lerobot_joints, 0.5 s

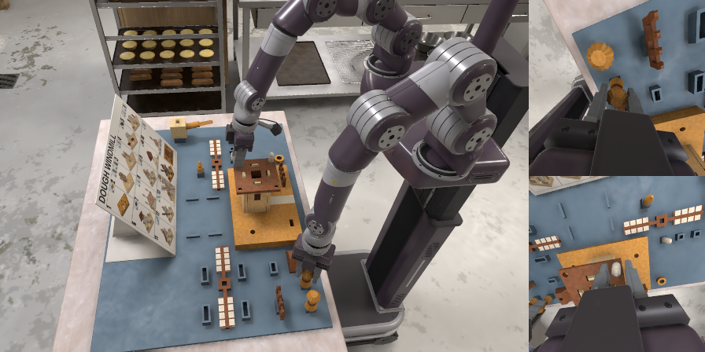R joints -19 48 18 86 -9 20 27, 505 -50 1087, 14 -1 -99, -1 -100 1, 30. L joints 14 29 75 69 -55 5 101, 350 281 973, 4 9 -100, 87 -49 -1, 34. Torso joints 972. Base. Camera 572 759 1914, -12 -66 -74, -99 13 5
{"right_j1.pos": -18.8, "right_j2.pos": 48.4, "right_j3.pos": 17.8, "right_j4.pos": 86.0, "right_j5.pos": -9.0, "right_j6.pos": 20.3, "right_j7.pos": 27.3, "right_grip.pos": 32, "left_j1.pos": 14.3, "left_j2.pos": 29.1, "left_j3.pos": 75.2, "left_j4.pos": 69.0, "left_j5.pos": -54.6, "left_j6.pos": 5.3, "left_j7.pos": 101.0, "left_grip.pos": 37, "t1.pos": 972.1, "forward.pos": 0.0, "left.pos": 0.0, "turn_left.pos": 0.0}

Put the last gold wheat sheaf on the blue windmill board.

{"right_j1.pos": -18.7, "right_j2.pos": 48.7, "right_j3.pos": 17.5, "right_j4.pos": 85.7, "right_j5.pos": -7.5, "right_j6.pos": 20.9, "right_j7.pos": 25.9, "right_grip.pos": 8, "left_j1.pos": 14.3, "left_j2.pos": 29.7, "left_j3.pos": 74.4, "left_j4.pos": 69.3, "left_j5.pos": -54.4, "left_j6.pos": 5.4, "left_j7.pos": 100.8, "left_grip.pos": 53, "t1.pos": 971.9, "forward.pos": -0.1, "left.pos": 0.0, "turn_left.pos": 0.0}
